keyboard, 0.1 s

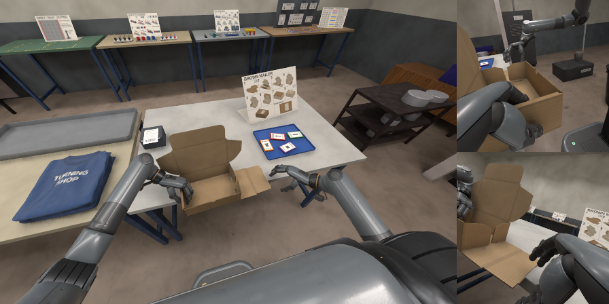R 230 621 361, -56 83 6, -50 -39 77, 66, tips 17 6 124, 27 89 125, 6 89 125, -16 88 121. L -190 629 270, 24 85 -47, -96 13 -26, 3, tips 20 -39 122, 25 -59 124, 6 -58 122, -13 -57 120. Base. Head -14 49. Camera 1460, 0 75 66, 100 0 0

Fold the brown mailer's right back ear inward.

R> d6 f10 s5 i3 q3 j1 z6 L> x3
